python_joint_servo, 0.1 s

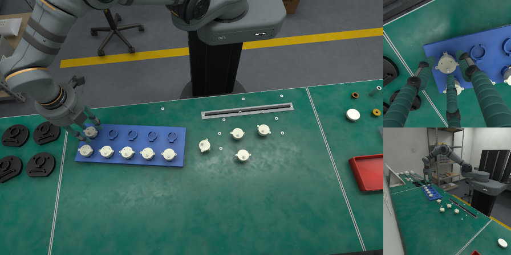R joints 57 -4 47 77 -18 67 -91, 415 -488 850, 0 0 -100, -35 94 0, 48. Torso joints 695. Base. Camera 754 -163 1528, -42 0 -91, 10 99 -4
arm.servo_j([0.999, -0.076, 0.817, 1.335, -0.316, 1.163, -1.594])
arm.gripper.move(0.048)
torso.move(0.695)
base.move(0.000, 0.000, 0.000)

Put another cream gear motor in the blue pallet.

arm.servo_j([0.996, -0.078, 0.770, 1.334, -0.336, 1.222, -1.610])
